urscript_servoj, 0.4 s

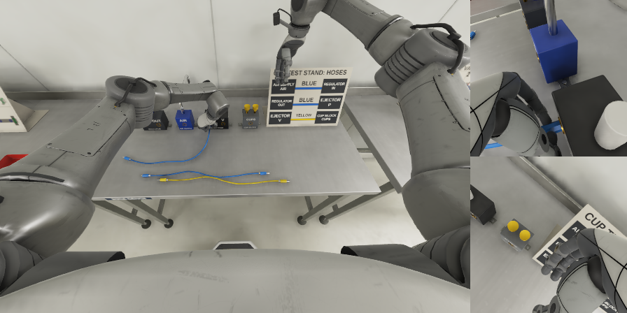R joints 84 44 -61 51 -97 94 -159, 726 -202 1165, -52 -2 -86, 86 4 -52, 43, tips 14 21 134, 25 80 135, 7 80 135, -11 81 131. L joints 80 22 -99 47 -108 72 -28, 761 122 879, 34 -20 -92, 7 -97 24, 1, tips 18 -38 121, 19 -63 122, 7 -49 67, -11 -46 60. Torso joints 820. Base. Camera 130 -3 1507, 56 -1 -83, -2 -100 0
servoj([1.4659, 0.7629, -1.0688, 0.8891, -1.6916, 1.6390, -2.7769]) # right
rq_move(150) # right
set_thumb([0.014, 0.021, 0.134]) # right
set_index([0.025, 0.080, 0.135]) # right
set_middle([0.007, 0.080, 0.135]) # right
set_ring([-0.011, 0.081, 0.131]) # right
servoj([1.3915, 0.3832, -1.7227, 0.8233, -1.8771, 1.2617, -0.4816]) # left
rq_move(252) # left
set_thumb([0.018, -0.038, 0.121]) # left
set_index([0.019, -0.063, 0.122]) # left
set_middle([0.007, -0.049, 0.067]) # left
set_ring([-0.011, -0.046, 0.060]) # left
set_torso([0.820])
set_base([0.000, 0.000, 0.0000])

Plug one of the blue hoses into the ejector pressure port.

set_thumb([0.013, 0.021, 0.134]) # right
set_index([0.025, 0.079, 0.135]) # right
set_ring([-0.011, 0.080, 0.131]) # right
rq_move(233) # left
set_thumb([0.017, -0.032, 0.121]) # left
set_index([0.018, -0.070, 0.122]) # left
set_middle([0.007, -0.048, 0.070]) # left
set_ring([-0.011, -0.045, 0.062]) # left
set_base([0.000, 0.000, -0.0004])
